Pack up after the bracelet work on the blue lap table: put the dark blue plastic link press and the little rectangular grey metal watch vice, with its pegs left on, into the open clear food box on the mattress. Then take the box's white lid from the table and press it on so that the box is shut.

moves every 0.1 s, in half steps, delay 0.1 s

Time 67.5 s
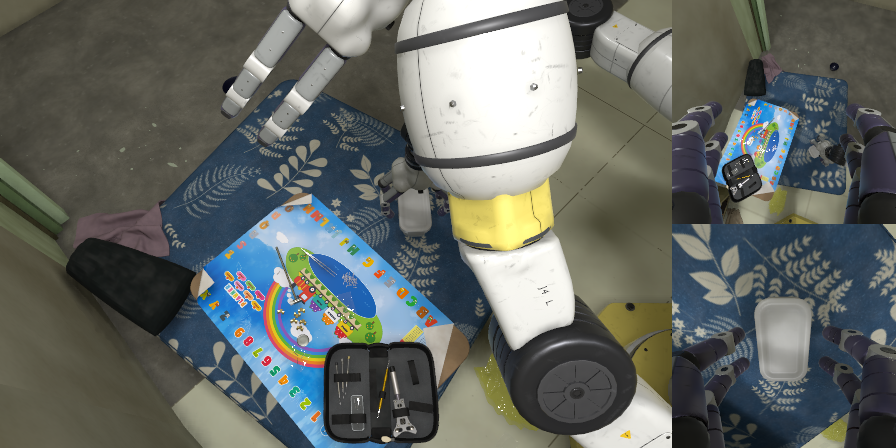C562 R529815432499600500600501501128t529423734i529577734m471577735r471423735e628714493 L472620377449582526547501588202t529617735i529383735m471383735r471617735e544635278

R497406499e498456504
R497404499
R499404498
R500416500
R500432500
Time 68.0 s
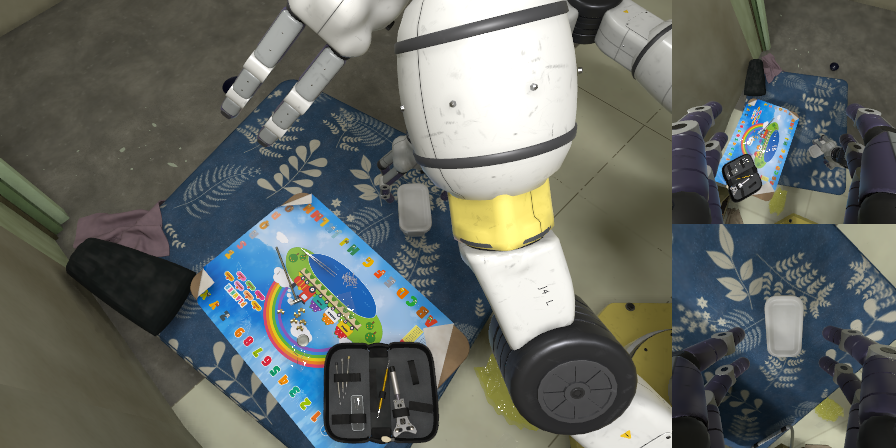C562 R529791432499600500600501501128t529423734i529577734m471577735r471423735e629704494 L472620377449582526547501588202t529617735i529383735m471383735r471617735e544635278

R501462502
hold
R500500500
hold
hold
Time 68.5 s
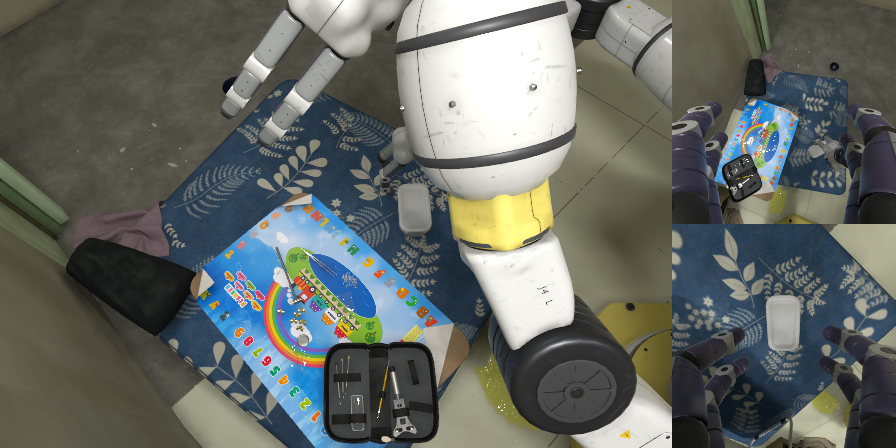C562 R529786432500600500600500501128t529423734i529577734m471577735r471423735e629702494 L472621377449582526547501588202t529617735i529383735m471383735r471617735e544635278

hold
R500502500
hold
hold
hold
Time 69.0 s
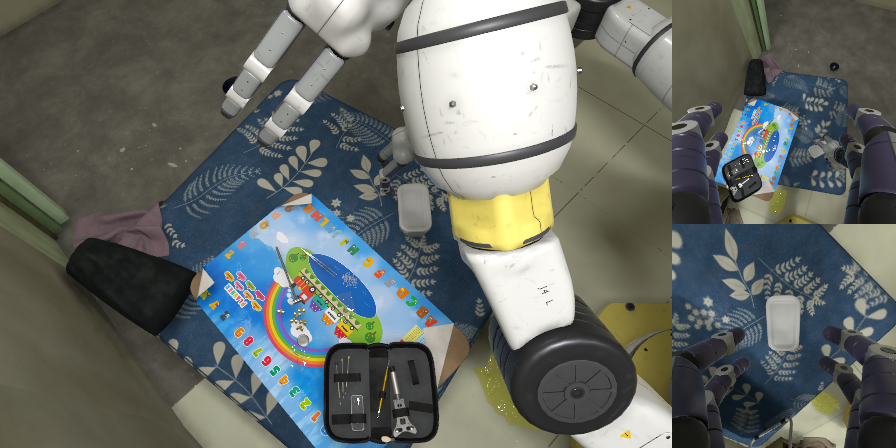C562 R529786432501600500600499501128t529423734i529577734m471577735r471423735e628702494 L472620377449582526547501588202t529617735i529383735m471383735r471617735e544635278

hold
hold
hold
hold
hold
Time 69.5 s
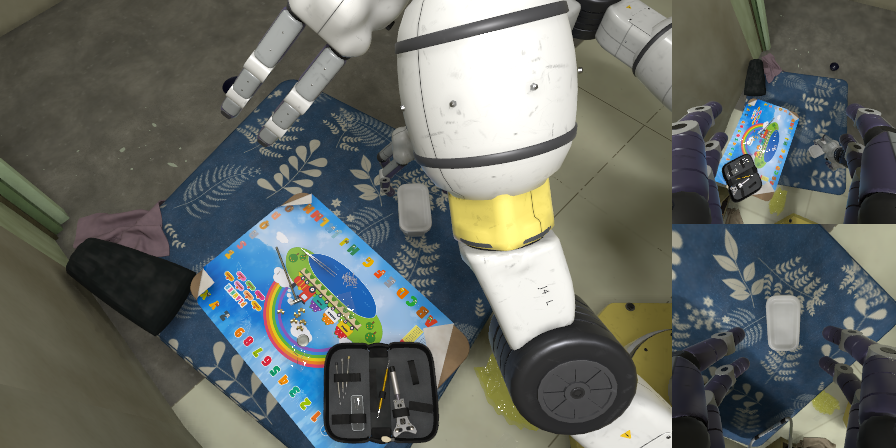C562 R529786432501600500600499501128t529423734i529577734m471577735r471423735e628702494 L472620377449582526547501588202t529617735i529383735m471383735r471617735e544635278

hold
hold
